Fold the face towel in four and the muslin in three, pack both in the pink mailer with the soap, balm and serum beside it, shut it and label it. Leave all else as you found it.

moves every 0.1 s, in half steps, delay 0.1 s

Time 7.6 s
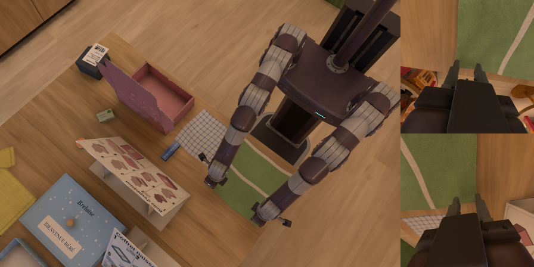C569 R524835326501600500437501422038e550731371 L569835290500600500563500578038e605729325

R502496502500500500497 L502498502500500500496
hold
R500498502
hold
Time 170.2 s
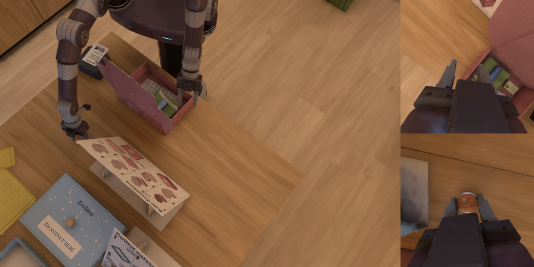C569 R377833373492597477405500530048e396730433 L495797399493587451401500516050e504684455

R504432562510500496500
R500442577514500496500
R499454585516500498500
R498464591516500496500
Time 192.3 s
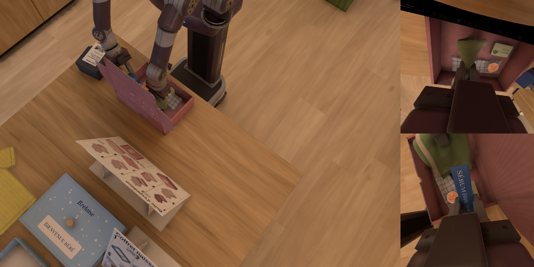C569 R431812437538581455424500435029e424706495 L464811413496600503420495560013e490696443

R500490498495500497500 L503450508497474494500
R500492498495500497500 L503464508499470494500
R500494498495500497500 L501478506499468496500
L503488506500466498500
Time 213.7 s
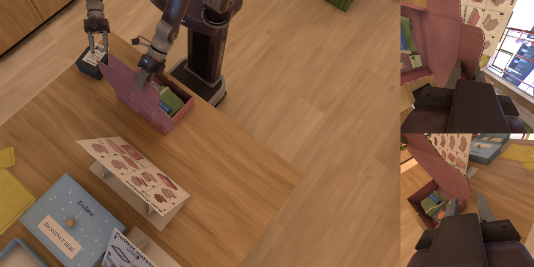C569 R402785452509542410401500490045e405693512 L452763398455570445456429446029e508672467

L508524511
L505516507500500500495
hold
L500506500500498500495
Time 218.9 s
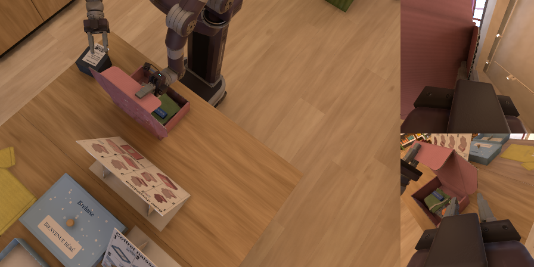C569 R402785452509542410401500490045e405693512 L447773393440468427520405525007e490724444

hold
L502506500502500498509
L502504500504500497500
L502500500503500495515
L502494502503500495500
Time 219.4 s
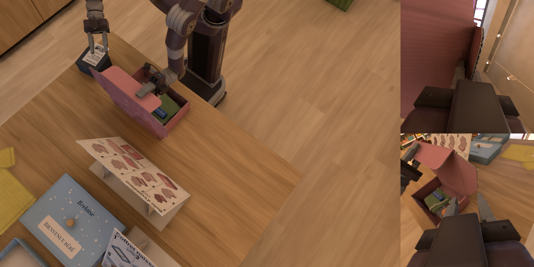C569 R402785452509542410401500490045e405693512 L447774393440469426520405524016e490724444

L504492501504500497515
L502492502504500497500
L502494502504500497515
L502494502504500497500
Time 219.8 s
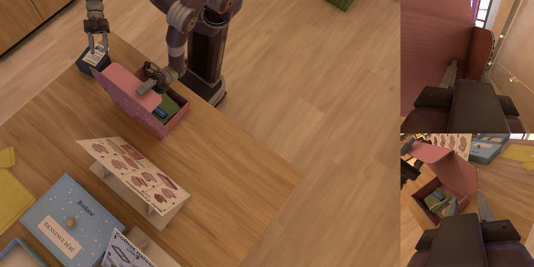C569 R402785452509542410401500490045e405693512 L448772393439473425517404521045e490721445

L502492502504500497500
hold
hold
hold
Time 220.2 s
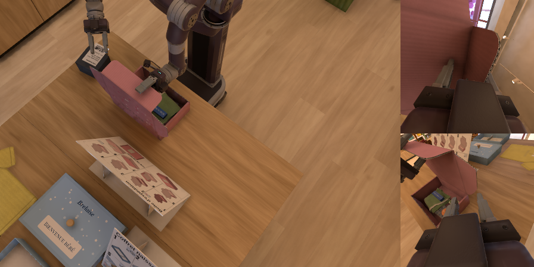C569 R402785452509542410401500490045e405693512 L448771393439476425515403518061e491718446

L503494504500500500513
L503488506500500500526
L505484505
L505484505
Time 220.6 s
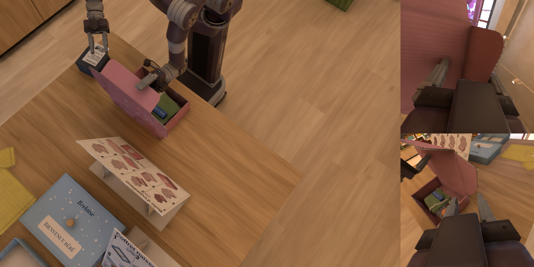C569 R402785452509542410401500490045e405693512 L448770393439476425515403518087e491717446

hold
hold
hold
L513500516
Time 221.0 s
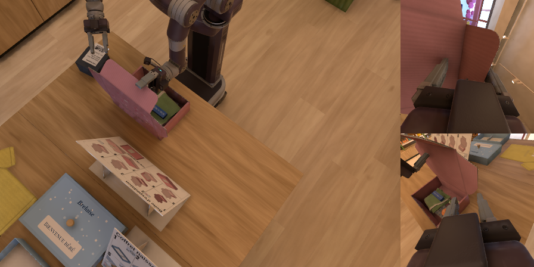C569 R402785452509542410401500490045e405693512 L448769394439476425515403518087e492715447

L528504536
L542508550e515508518
L551510555498500498497
L543510542495502491507
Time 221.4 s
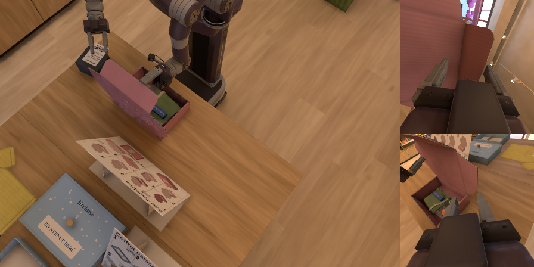C569 R402785452509542410401500490045e405693512 L453770400439477425515403518087e493715449

L529508520493506481496
L528508498492508473500
L534506487491510469496
L539504480491510467500
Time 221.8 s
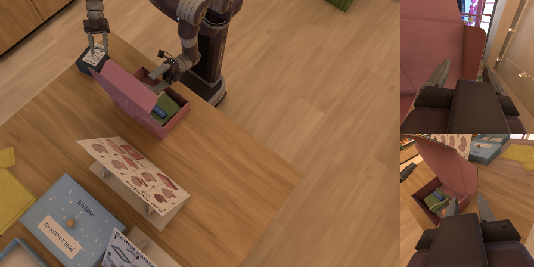C569 R402785452509542410401500490045e405693512 L460772405434481427505402521080e500714448

L543502477489510467497
L544502473489510467500
L542502471491510467497
L538502474491512467500
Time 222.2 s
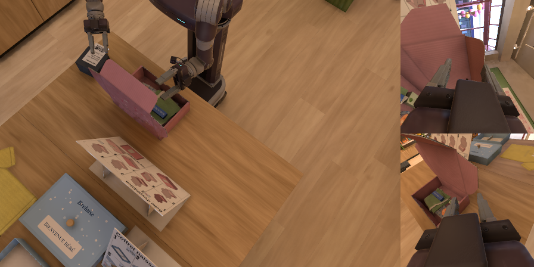C569 R402785452509542410401500490045e405693512 L469773400425494434481406530072e514709443

L533502477489514467500
L531500475489516469500
L531500475489520471496
L531500475488522474500
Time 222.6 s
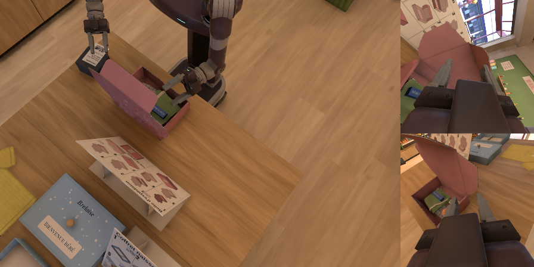C569 R402785452509542410401500490045e405693512 L476774395420506441465415538069e524703443

L529500475488520474500
L527500476490520473500
L527500476490520473496
L527500476487520472500
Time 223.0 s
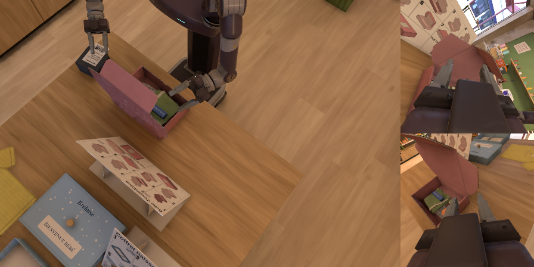C569 R402785452509542410401500490045e405693512 L483774388413520454455428553065e530700442

L523498478487520472500
L518498483487520472500
L512498486488522474496
R500496498502498500500 L506498489488522476500
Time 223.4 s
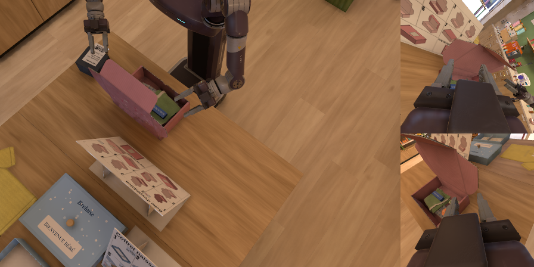C569 R402785452509542410401500490045e405693512 L488775383413534465451444567061e533697441

R499494494506498501504 L502500490486524478500
R498492488508496501500 L500500490485526480500
R496492484512494500500 L498500488485528482500
R495488481514494502500 L496500486485528484500
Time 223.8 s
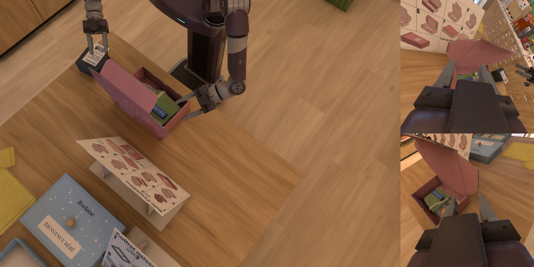C569 R402784450511546412401500488049e407691512 L489775381414546477456459580057e532696438

R495486479515494504500 L494500487485528484503
R495486479516492501500 L492500485485528482500
R495486479516492501500 L491500483485528482494
R493486481516492501500 L489500481485528482500
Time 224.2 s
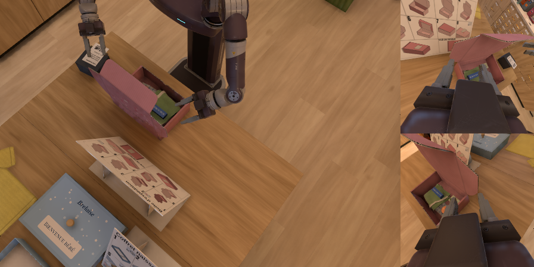C569 R401782445515555418401500483049e411686511 L487776377417555490471473592060e531698434

R493486481516492501504 L487500480485526484500
R493486479516494501500 L485500480485526484500
R493488479514494502500 L485500480485528484500
R493488483514492502500 L485500482485526484500
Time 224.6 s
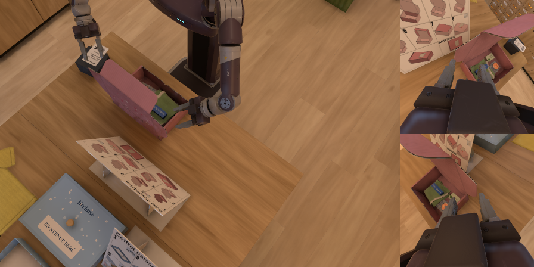C569 R399780441518564425402502478053e414683510 L485776373422563499486484598054e527700429

R494488485512494502500 L485500484486522486503
R496488488510496502500 L488498488490518489500
R497492492508498501503 L491498491493512493495
L495500497495506497500
